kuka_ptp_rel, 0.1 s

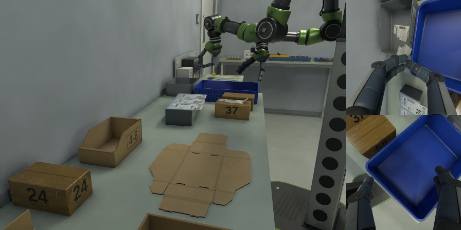R joints -20 -16 109 40 -102 31, 341 -11 142, 29 42 -86, 93 -32 16, 126, tips 0 -75 145, 12 74 147, -12 74 147. L joints -14 9 94 11 -105 32, 576 101 190, 56 4 -83, -79 -30 -54, 0, tips 0 12 142, 12 1 144, -12 -1 144. Torso joints 816. Base. Camera -219 1387 374, 59 -75 -30, -79 -62 -1

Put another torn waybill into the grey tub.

L: PTP_REL {A1 -0.04, A2 4.42, A3 -6.84, A4 0.25, A5 2.20, A6 -0.09}
